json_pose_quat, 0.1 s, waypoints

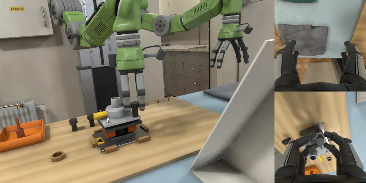R 611 -99 114, 0 0 -100, 93 -36 0, 18, tips 19 -17 147, 18 17 147, -18 17 147, -18 -15 146. L 478 387 153, 0 0 -100, 0 -100 0, 126, tips 18 74 147, 18 -74 147, -18 -74 147, -18 74 147. Base. Camera 1091 -290 280, -89 38 -25, 41 91 -9
{"right": {"position": [0.611, -0.099, 0.114], "rotation": [0.000, -0.824, -0.567, 0.001], "gripper": 0.018, "thumb": [0.019, -0.017, 0.147], "index": [0.018, 0.017, 0.147], "middle": [-0.018, 0.017, 0.147], "ring": [-0.018, -0.015, 0.146]}, "left": {"position": [0.478, 0.387, 0.153], "rotation": [0.000, 1.000, 0.000, -0.001], "gripper": 0.126, "thumb": [0.018, 0.074, 0.147], "index": [0.018, -0.074, 0.147], "middle": [-0.018, -0.074, 0.147], "ring": [-0.018, 0.074, 0.147]}, "base": [0.000, 0.000, 0.000]}

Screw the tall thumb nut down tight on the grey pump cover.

{"right": {"position": [0.611, -0.099, 0.115], "index": [0.018, 0.018, 0.147], "ring": [-0.018, -0.020, 0.147]}, "left": {"position": [0.478, 0.386, 0.153], "rotation": [0.000, 1.000, 0.000, 0.000]}}
